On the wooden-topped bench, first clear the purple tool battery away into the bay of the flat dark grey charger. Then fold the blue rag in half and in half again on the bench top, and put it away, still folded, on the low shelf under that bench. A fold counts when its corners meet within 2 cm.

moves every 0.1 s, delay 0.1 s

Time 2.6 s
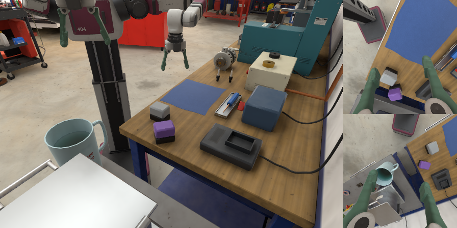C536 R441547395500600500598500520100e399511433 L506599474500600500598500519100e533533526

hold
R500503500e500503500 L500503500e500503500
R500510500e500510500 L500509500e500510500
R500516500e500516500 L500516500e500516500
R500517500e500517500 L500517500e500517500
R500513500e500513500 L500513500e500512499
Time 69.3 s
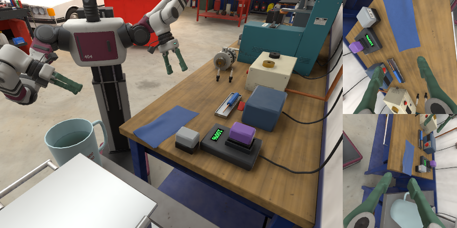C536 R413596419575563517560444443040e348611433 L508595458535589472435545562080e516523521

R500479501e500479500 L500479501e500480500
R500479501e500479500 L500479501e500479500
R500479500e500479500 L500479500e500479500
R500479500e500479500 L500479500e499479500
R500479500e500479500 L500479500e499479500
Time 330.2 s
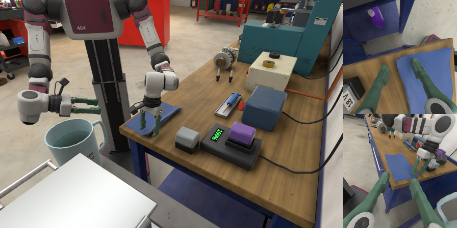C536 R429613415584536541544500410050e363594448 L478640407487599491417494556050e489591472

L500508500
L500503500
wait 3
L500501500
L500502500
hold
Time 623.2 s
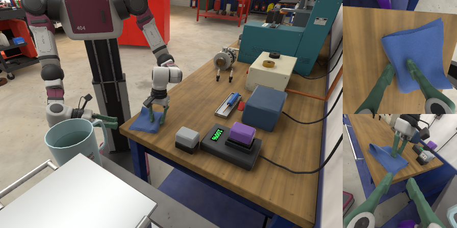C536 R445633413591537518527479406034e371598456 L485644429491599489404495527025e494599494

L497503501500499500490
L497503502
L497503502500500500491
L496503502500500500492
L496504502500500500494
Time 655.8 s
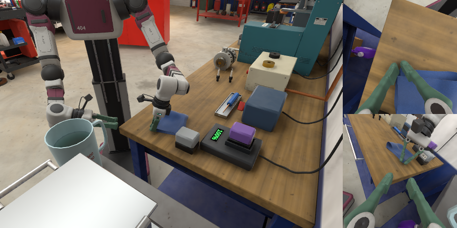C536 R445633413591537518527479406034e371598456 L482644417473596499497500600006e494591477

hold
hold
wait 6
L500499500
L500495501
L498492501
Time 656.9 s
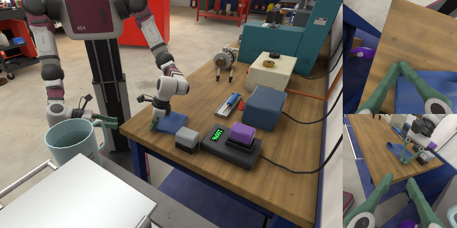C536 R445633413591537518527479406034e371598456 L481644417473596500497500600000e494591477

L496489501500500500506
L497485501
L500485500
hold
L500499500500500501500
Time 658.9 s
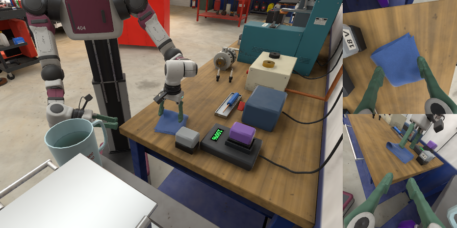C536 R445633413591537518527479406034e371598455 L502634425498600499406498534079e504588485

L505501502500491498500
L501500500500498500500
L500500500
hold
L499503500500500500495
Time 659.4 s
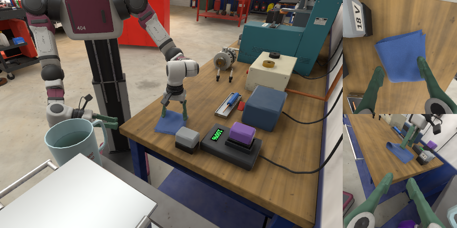C536 R445633413591537518527479406034e371598456 L505634426500600500402500521079e505588485

L498512501
L497519501
L498518500
L500514500
L500510501
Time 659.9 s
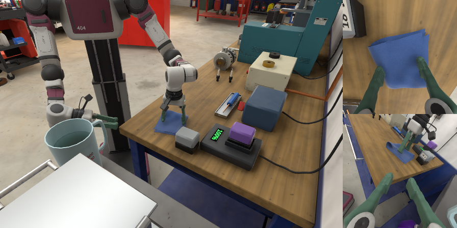C536 R445633413591537518527479406034e371598456 L504642426500600500402500521074e502591486

L500506500
hold
hold
hold
L500503500
hold
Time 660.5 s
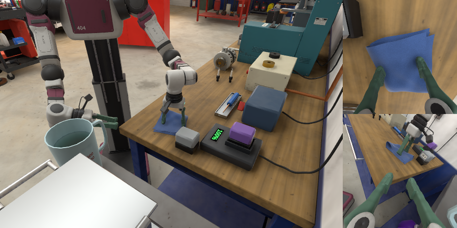C536 R445633413591537518527479406034e371598456 L504643426499600500402499521074e502591486

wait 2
L498503501500500499490
L497503501500500499490
L496503501500500499490
L495503502
L495503502500500499490
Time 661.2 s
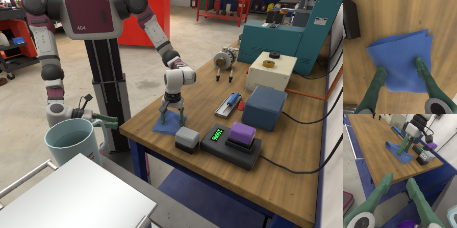C536 R445633413591537518527479406034e371598456 L502643426500600499402500522064e501592486

L496503501501500499490
L496503501501500499490
L496503501500500499490
L496503501500500499490
L496503501500500500490
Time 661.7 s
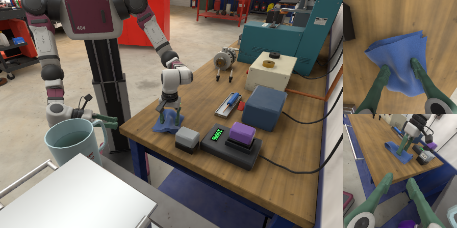C536 R445633413591537518527479406034e371598456 L499643427500600500402500522048e500593487

L496503501500499500490
L497504501500499499490
L496504501500500499490
L496503502501500500490
L496504502501500500490
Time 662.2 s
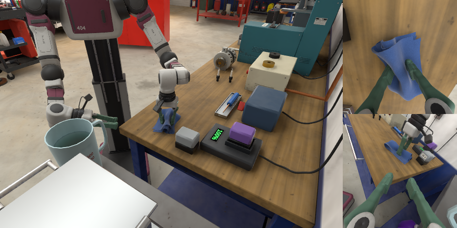C536 R445633413591537518527479406034e371598455 L497643427500600500402500522022e498594487

L496504501500500500490
L498503501500500499491
L500503500500500499493
L500503500500500500494
hold
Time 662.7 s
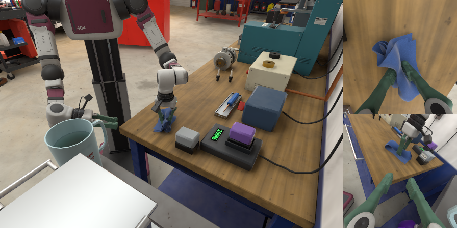C536 R445633413591537518527479406034e371598456 L495644428500600500402500522007e497595488

hold
hold
L500489500499500500500
L500475500498500501500
L501467500496500502500
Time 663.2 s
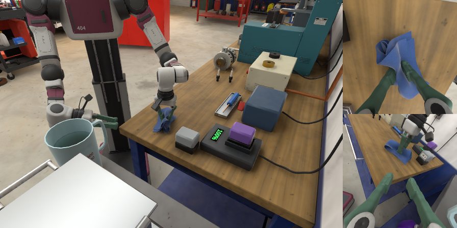C536 R445633413591537518527479406034e371598456 L495640428500600499402500522006e498594488

L500465501496500503500
L500468501497500503500
L500473500498500502500
L499484500499500501500
hold
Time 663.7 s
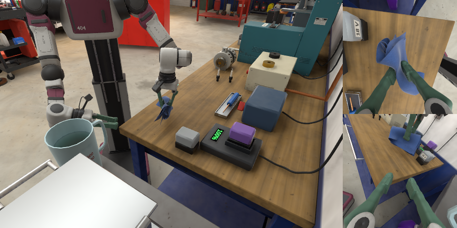C536 R445633413591537518527479406034e371598455 L496623428496600492402497522006e506589488

hold
L500500500
hold
hold
hold
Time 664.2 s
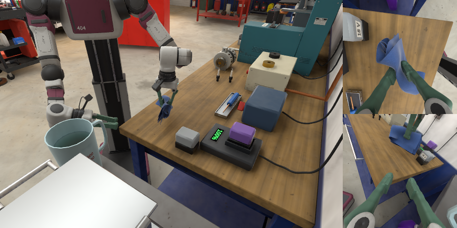C536 R445633413591537518527479406034e371598456 L495623428495600492402497522006e506588488

hold
hold
L500500500
hold
R497500499 L497498501498501501500
R485503495500500501500 L487490505493504504500
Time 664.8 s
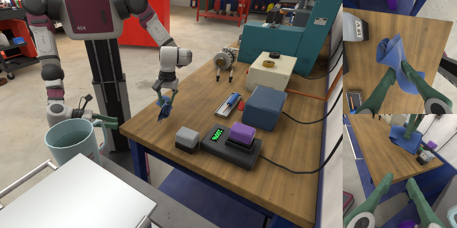C536 R445633413591537518527479406034e371598456 L495623428495600492403497522006e506588488

R472506491500501503500 L475483512488507507500
R462508490500502504500 L463482520485509510500
R457509489500502504500 L455484526484510513500
R456508489500502505500 L453490531485508515500
R457507489499502505500 L454497534487505517500
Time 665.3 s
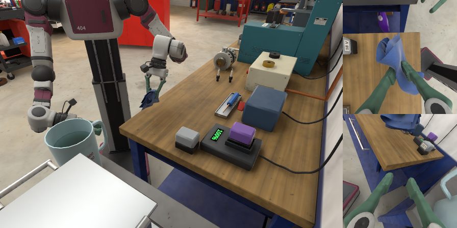C536 R426637407589542515525481405034e362598454 L477615438476592469408488538006e509591502

R456506490499502505500 L457503536488501517500
R457504492500502505500 L460508538489497517500
R464502494500501504500 L464512540491492515500
R473502496500501503500 L470515543493486511500
R485500498500500502500 L478517544495481507500
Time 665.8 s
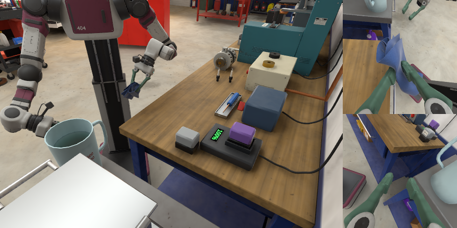C536 R404639402586550512524482405034e348596453 L456619459455573449411471536006e498596537

L486517541498478504500
L493514534501480501500
L498511524503485499500
R501501499 L500506512503492499500
hold
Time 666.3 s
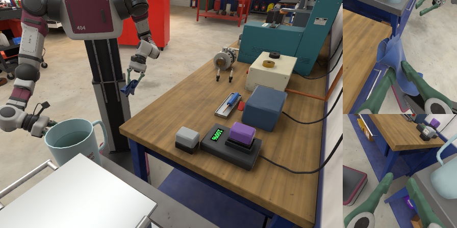C536 R402639402585551512524482405034e346596452 L450626477473571435405469505006e460585571

hold
hold
hold
hold
L499500500
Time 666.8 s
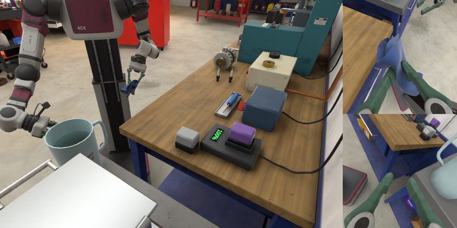C536 R402639402585551512524482405034e346596452 L450626477473572436405468504006e458584572

L499500500
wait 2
R500500500
hold
R500501500 L500501500
R500503500e500504501 L500503500e499502501
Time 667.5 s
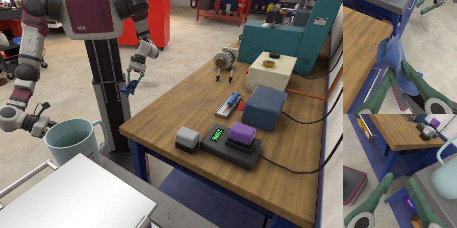C536 R402639402585551512524482405034e346596452 L450626477473572436405468504006e458584572

R500506500e499508501 L500506500e499506501
R500510500e499511501 L500510500e499509501
R500513500e500514501 L500513500e500512501
R500516500e500517501 L500515500e500515501
R500518500e500519500 L500518500e500518501
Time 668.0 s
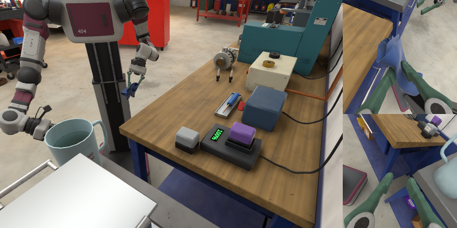C536 R402644402585551512524482405034e346600452 L450631477473572436405468504006e457588572

R500521500e500520500 L500521500e498519500
R500524499e501520499 L500524500e496520500
R500525499e501520499 L500525500e495520500
R500521500e500521501 L500521500e498520500
R500520500e500521501 L500520500500500500500e500519501
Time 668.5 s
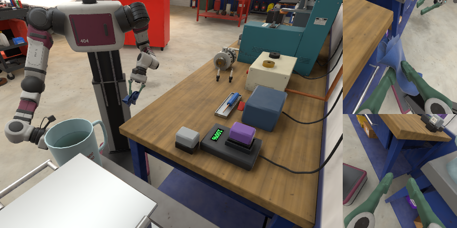C536 R402657402585551512524482405034e347613452 L450645477473572436405468504006e456602572

R500520500e499521501 L500520501e500519501
R500521500e500521501 L500521501e499520500
R500521500e500521501 L500521500e500520500
R500519500e499521501 L500519500e501520500
R500519500e499521501 L500519500e501520500
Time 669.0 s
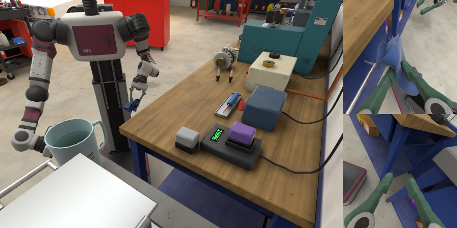C536 R402668402585551512524482405034e347623452 L450655477474572436405469504006e456611572

R500522500e500521501 L500521500e500520500
R500521500e500521501 L500520500e500520500
R500520500e500521501 L500520500e500520500
R500520500e499521501 L500520500e500520500
R500521500e500521501 L500521500e499520500
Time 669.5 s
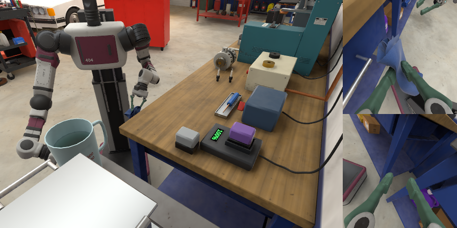C536 R402681402585551512524482405034e347637452 L450668477474572436405469504006e456625572

R500520500e500521501 L500521500e500520500
R500521500e500521501 L500521500e499520500
R500521500e500521501 L500520500e500520500
R500519500e499521501 L500520500e501520500
R500520500e500521501 L500521500e500520500
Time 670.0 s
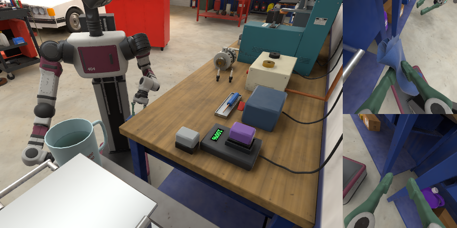C536 R402691402585551512524482405034e347646452 L450678477474572436405469504006e456634572

R500521500e500521501 L500520500e500520500
R500521500e500521500 L500520500e500520500
R500520500e500521501 L500520500e500520500
R500520500e500521500 L500521500e500520500
R500519500e499521501 L500520500e501520500
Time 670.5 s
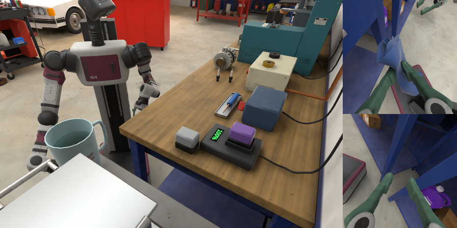C536 R402704402585551512524482405034e347660452 L450691477474572436405469504006e456648572

R500520500e500521501 L500519500e501520501
R500521500e500521501 L500520500e500520500
R500520500e500520500 L500521500e500520500
R500520500e500520500 L500520500e500519500
R500521500e500520500 L500520500e499519500
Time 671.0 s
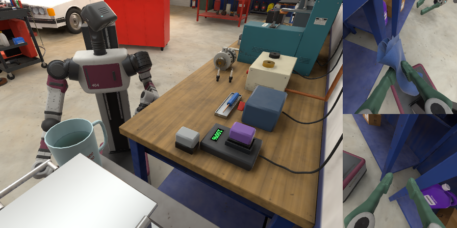C536 R402715402585551512524482405034e347671452 L450702477473572436405469504006e456660572

R500520500e500520501 L500520500e500519501
R500519500e500520501 L500519500e500519501
R500519500e499520501 L500519500e501519501
R500519500e500520501 L500520500e500520501
R500520500e500520500 L500520500e500520500
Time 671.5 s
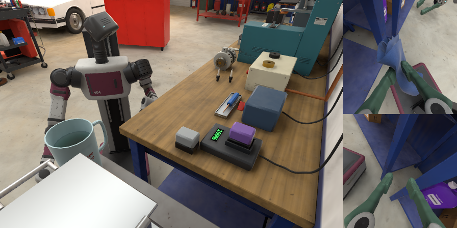C536 R402726402585551512524482405034e347682452 L450713477474572436405469504006e456671572

R500521500e500520500 L500520500e500520500
R500519499e499520501 L500519500e501519501
R500516500e499521502 L500516500e503519501
R500513500e498520502 L500513500e505518501
R500510500e499514501 L500510500e503513501
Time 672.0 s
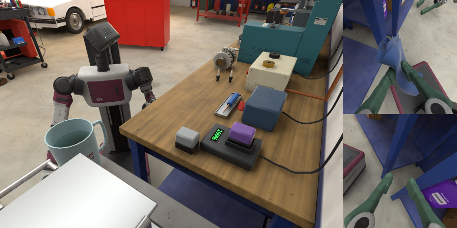C536 R402736402585551512524483405034e346694452 L450724477474572436405469504006e457682572

R500507500e499508501 L500507500e500507500
R500504500e500503501 L500504500e499503500
hold
hold
hold
L503490501495502501500
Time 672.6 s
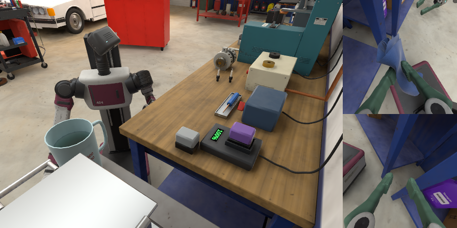C536 R402739402585551512524482405034e346696452 L450726477474572436405469504006e457684572

L506479503490503502500
R500500500 L507477503489503503500
L507479502490503503500
L504488501
L502496500
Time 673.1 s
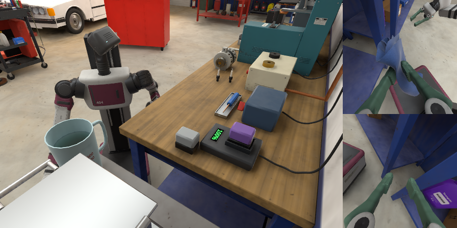C536 R402739402585551512524482405034e346696452 L453716479467560427407466514006e469676578

L500499499
hold
L500500500
hold
hold
hold
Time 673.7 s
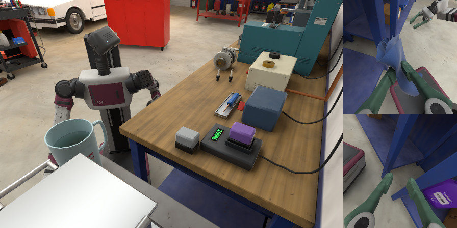C536 R402739402585551512524482405034e346696452 L453716478467560427407466514006e468676578

R500502500 L500502500
R500507500e500507501 L500507500e498507500
R500511500e499514501 L500511500e500512501
R500515500e499518501 L500515500e501516501
R500519500e500519501 L500518500e499519500
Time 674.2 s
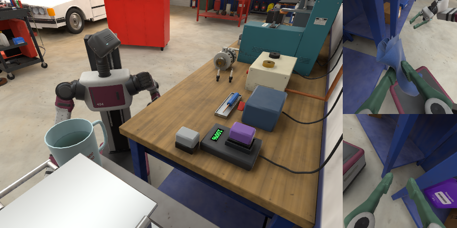C536 R402743402585551512524482405034e346699452 L453720478467560427407466514006e468679578

R500523500e501520500 L500522500e495521500
R500526500e502519499 L500526500e491523499
R500523500e501519499 L500523500500500500500e494521499
R500519500e500520501 L500520500e499520500
R500519500e499521501 L500519500e500520500
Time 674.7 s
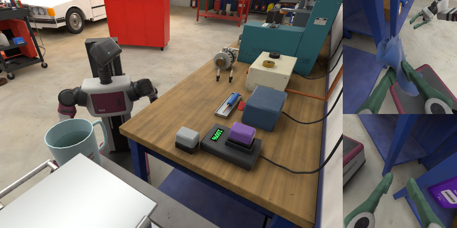C536 R402756402585551512524482405034e347709452 L453732478467559427407466514006e466690578

R500520500e500521501 L500520500e500520500
R500521500e500520500 L500520500e500520500
R500519500e500520501 L500519500e501519500
R500518500e499520501 L500518500e501519500
R500520500e500520500 L500520500e499520500
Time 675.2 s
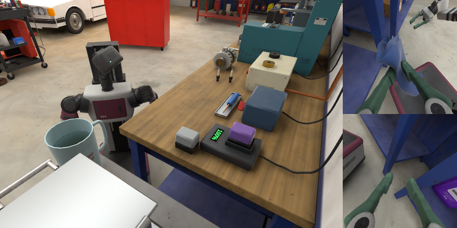C536 R402768402585551512524482405034e347723452 L453744478467559427407466514006e466704578

R500520500e500520501 L500520500e500520500
R500520500e500520500 L500520500e500520500
R500519500e500520501 L500519500e500519500
R500518499e499520501 L500518500e501519501
R500519500e500521501 L500519500e501519501
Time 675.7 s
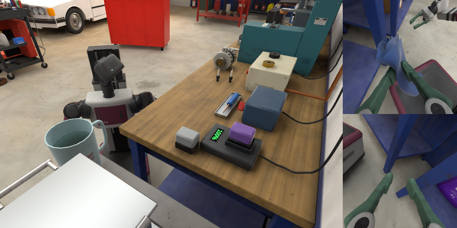C536 R402778402585551512524482405034e347732452 L453754478467559427407466514006e466713577

R500520500e500521501 L500521500e500520500
R500521500e500521501 L500521500e500520500
R500521500e500521500 L500521500e499520500
R500520500e500520501 L500520500e500519500
R500519500e500520501 L500519500e500519500
